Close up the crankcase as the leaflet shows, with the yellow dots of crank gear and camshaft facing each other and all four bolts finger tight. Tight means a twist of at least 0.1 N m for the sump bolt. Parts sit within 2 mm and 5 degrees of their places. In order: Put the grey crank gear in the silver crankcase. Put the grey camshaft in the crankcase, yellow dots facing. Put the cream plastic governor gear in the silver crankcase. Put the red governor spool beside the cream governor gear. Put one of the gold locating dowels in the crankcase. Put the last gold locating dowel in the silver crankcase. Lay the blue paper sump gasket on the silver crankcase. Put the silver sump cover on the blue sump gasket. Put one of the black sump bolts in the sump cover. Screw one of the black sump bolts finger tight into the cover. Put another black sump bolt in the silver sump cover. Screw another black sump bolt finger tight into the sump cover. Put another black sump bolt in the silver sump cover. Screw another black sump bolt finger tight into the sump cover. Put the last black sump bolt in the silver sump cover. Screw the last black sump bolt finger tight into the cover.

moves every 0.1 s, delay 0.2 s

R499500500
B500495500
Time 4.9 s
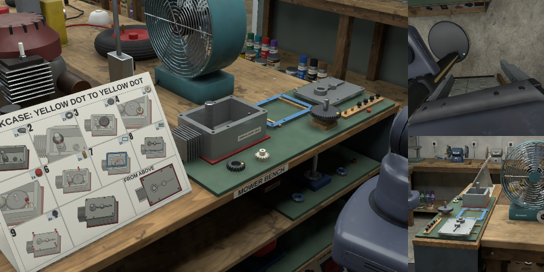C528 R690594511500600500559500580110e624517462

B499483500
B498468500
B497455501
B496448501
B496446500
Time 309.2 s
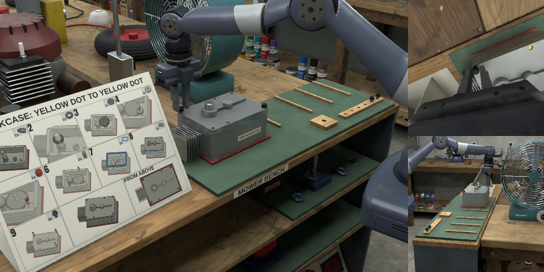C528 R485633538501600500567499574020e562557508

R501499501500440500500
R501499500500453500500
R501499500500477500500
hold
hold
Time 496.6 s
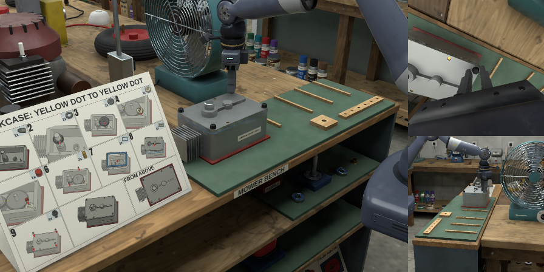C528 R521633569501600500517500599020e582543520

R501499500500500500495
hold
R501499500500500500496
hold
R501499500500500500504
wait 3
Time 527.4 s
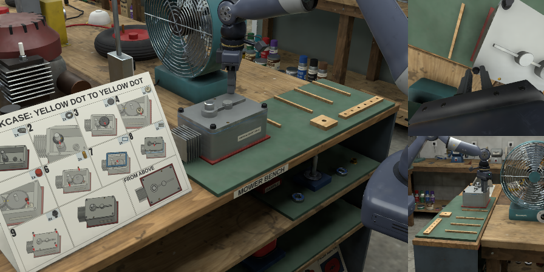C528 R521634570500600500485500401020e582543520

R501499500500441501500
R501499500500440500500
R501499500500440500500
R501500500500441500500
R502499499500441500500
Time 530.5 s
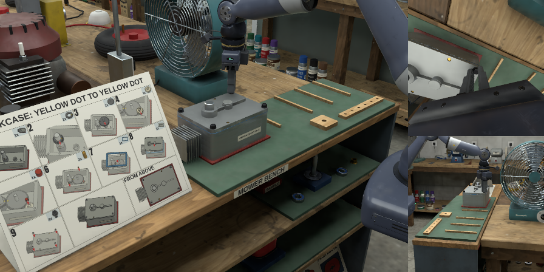C528 R521634569500600500518500598012e582543520

R501499500500519500500
R501499500500528500500
R501499500500531500500
R501499500500530500500
R501499500500530500500
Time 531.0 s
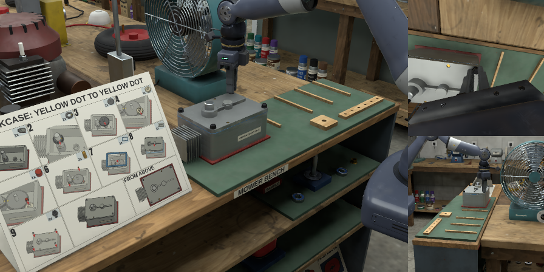C528 R521634569500600500552500585012e582543520

R501499500500524500500
R501499500500511500500
hold
hold
R501499500500500500514
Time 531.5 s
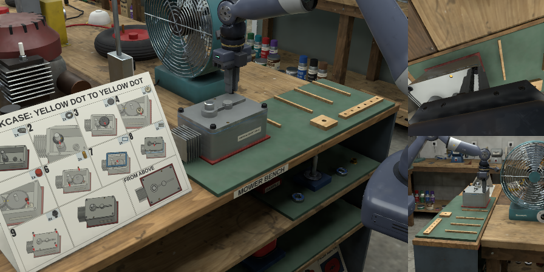C528 R521634569500600500577500564012e582543520

R501499500500500500508
hold
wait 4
R502501499
R502502498500500500480
hold
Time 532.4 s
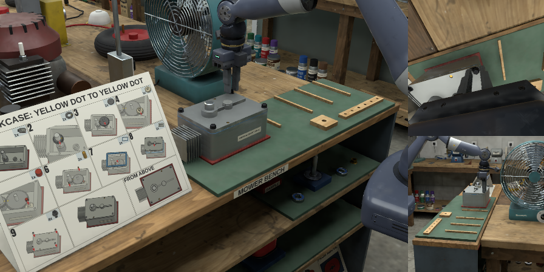C528 R521634569500600500577500564020e582543520

hold
hold
hold
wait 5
R501499500500505500500
R501499500500509500500
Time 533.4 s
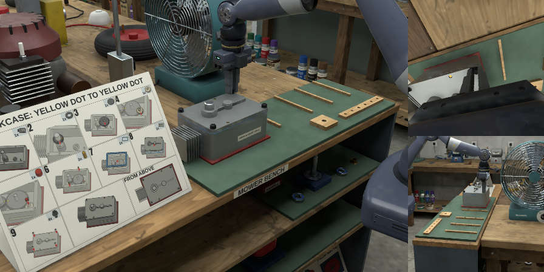C528 R521634569500600500577500564012e582543520

R501499500500507500500
hold
hold
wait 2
R501499500500505500500
R501499500500509500500
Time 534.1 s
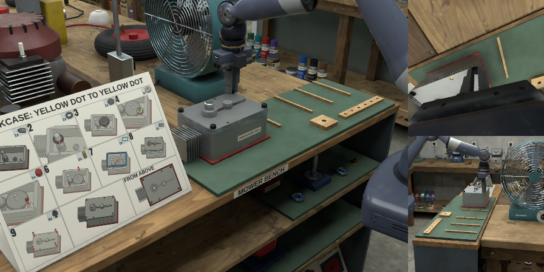C528 R521634569500600500582500557012e582543520

R501499500500506500500
hold
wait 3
R501499500500505500500
R501499500501509500500
R501499500501507500500
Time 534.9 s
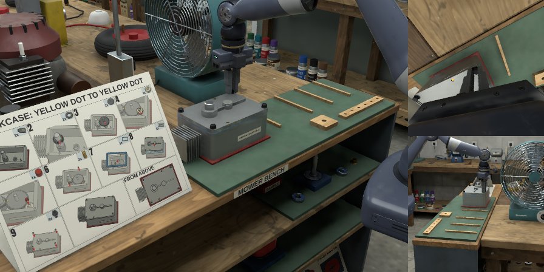C528 R521634569500600500587500550012e582543520

hold
hold
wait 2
R501499500500505500500
R501499500500509500500
R501499500500507500500
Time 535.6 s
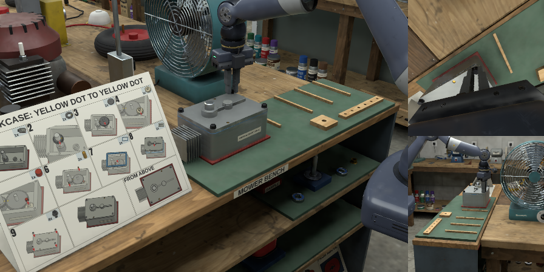C528 R521634569500600500591500542012e582543520

hold
hold
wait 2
R501499500500505500500
R501499500500509500500
R501499500500507500500
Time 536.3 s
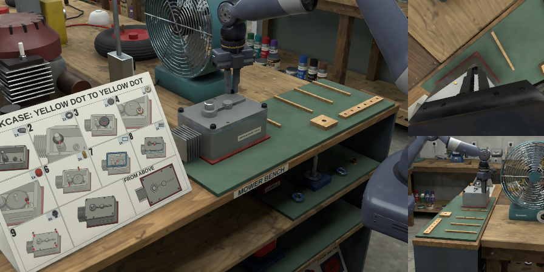C528 R521634569500600500594500533012e582543520

hold
hold
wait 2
R501499500500505500500
R501499500500509500500
R501499500500507501500
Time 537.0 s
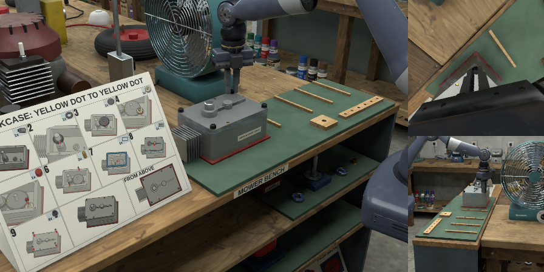C528 R521634569500600500597500525012e582543520

hold
hold
R501499500500501500500
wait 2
R501499500501501500514
R501499500501501500509
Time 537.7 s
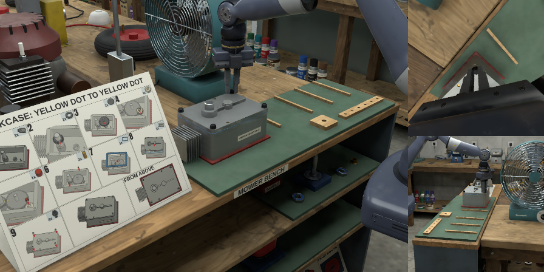C528 R521634569500600500598500518012e582543520

R501499500500500500500
hold
hold
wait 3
R501494499
R501489499
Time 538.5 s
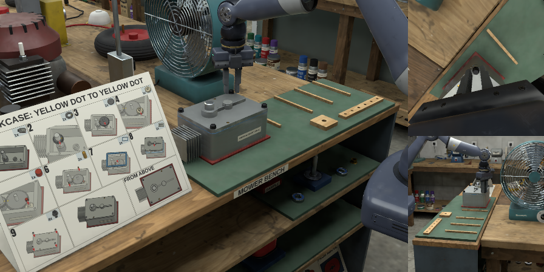C528 R521634569500600500598500517021e582543520

R502487498500499500500
R504488496500497500500
R511490489500495500500
R517492481501493500500
R522495475501491500500
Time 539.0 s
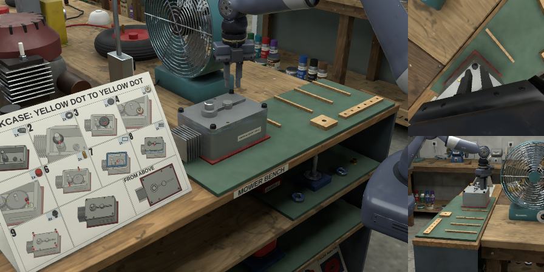C528 R523629567500600500598500521021e584539518

R523498473500489500500
R524499474499489500500
R523499475500490500500
R521499478500491500500
R518500482500492500500
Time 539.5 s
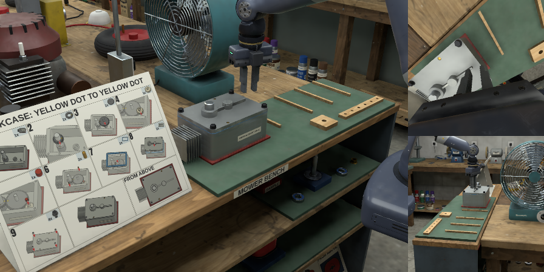C528 R535628553500600501592500539021e594529508

R514503486500494500500
R511505488499496500500
R508505492499498500500
R506505494500498500500
R503504496
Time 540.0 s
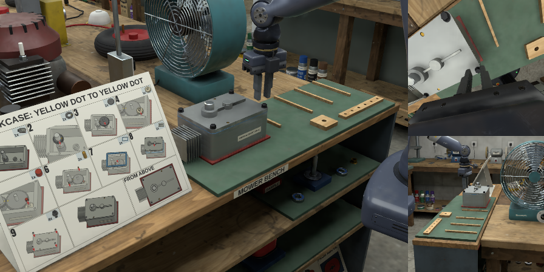C528 R541630546499600500588500548021e599525504

R502503497
hold
hold
R501500500
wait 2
R501499500
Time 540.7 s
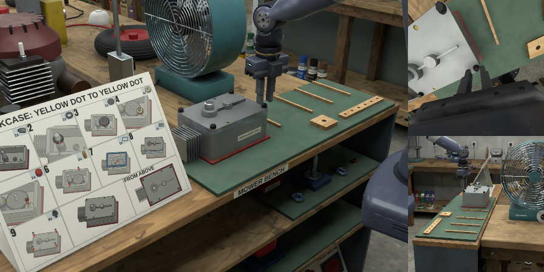C528 R542631544499600501587500549021e599525503

hold
R501499500500499500500
hold
R501500500500500500500
hold
R501502500
R501505500
R501507500
R501507500
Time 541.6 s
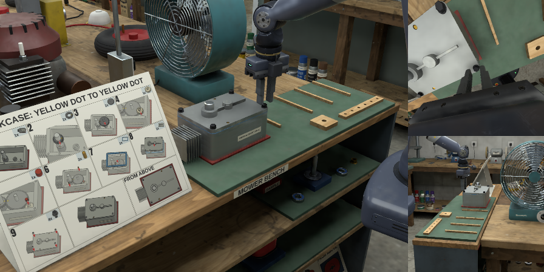C528 R542632544499600501587500550021e599525504

hold
hold
hold
hold
hold
hold
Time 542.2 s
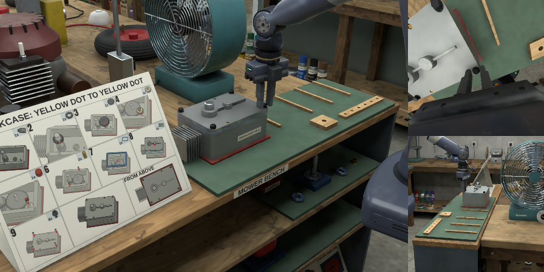C528 R542634544499600501587500550021e598526504

hold
R501501501
R500501501500500500479
R500501501
hold
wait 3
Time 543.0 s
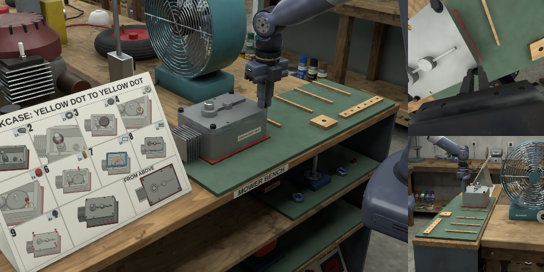C528 R542635545500600501587500550012e598526504

hold
hold
hold
hold
R501500500500504500500
R501500500500507500500
R501500500500505500500
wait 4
R501500500500504500500
R501500501500508500500
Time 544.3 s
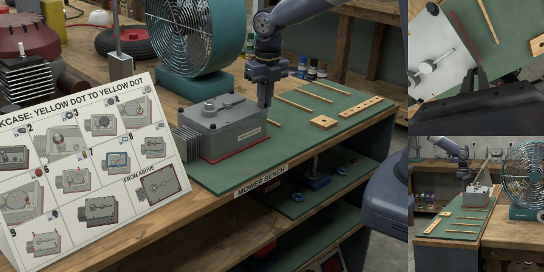C528 R542635545500600501590500544012e598526504

hold
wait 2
R501500500500501500500
hold
hold
R501500500500501500514
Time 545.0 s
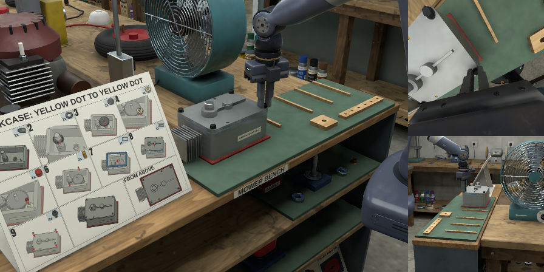C528 R542635545500600500592500538012e598526505

R501500501500501500509
hold
hold
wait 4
R501495499
R501490500500500500540
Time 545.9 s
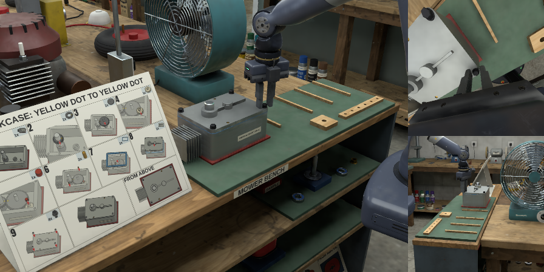C528 R542635545500600500593500537021e597526505

R501485500500500500540
R501481500500500500540
R500477499500500500540
R500474499500500500540
R500470499500500501537
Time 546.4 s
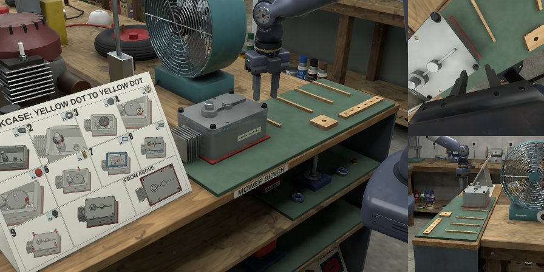C528 R542626545500600500593500537051e601524502

R501467500
R502465500500500500500
R502466499
R501470499
R501474501
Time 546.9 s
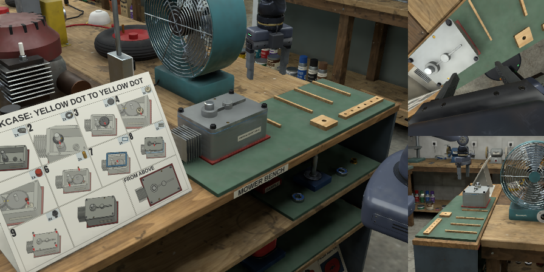C528 R542609544499600501593500537088e607521498

R501478501
R500481500
R500484500
R501488500
R501492501
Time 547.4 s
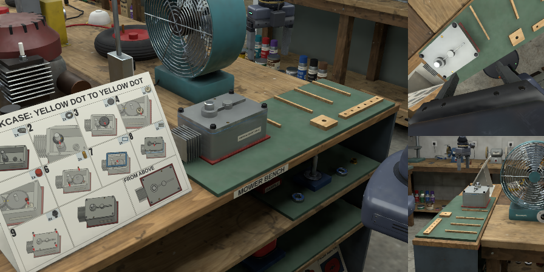C528 R542597544500600501593500537088e609520496

R501495500
R500497500
hold
hold
hold
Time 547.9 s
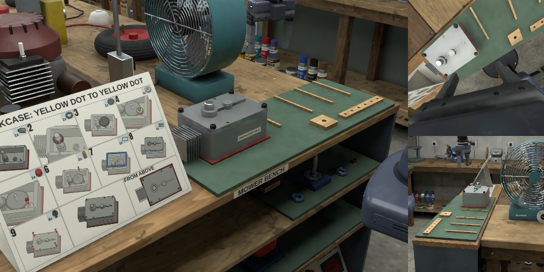C528 R542595545500600501593500537088e610520496

hold
hold
hold
hold
hold
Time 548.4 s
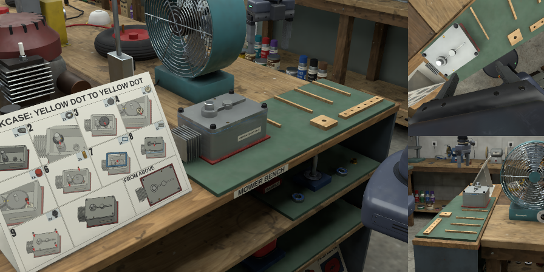C528 R542595545500600501593500537088e610520496

hold
hold
hold
hold
hold
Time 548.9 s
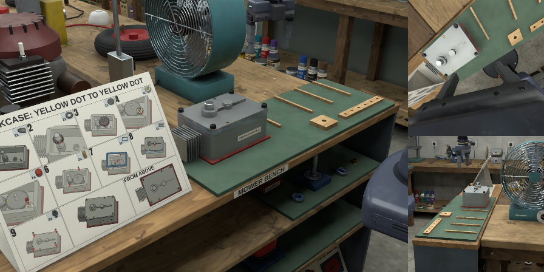C528 R542595545500600501593500537088e610520496

done
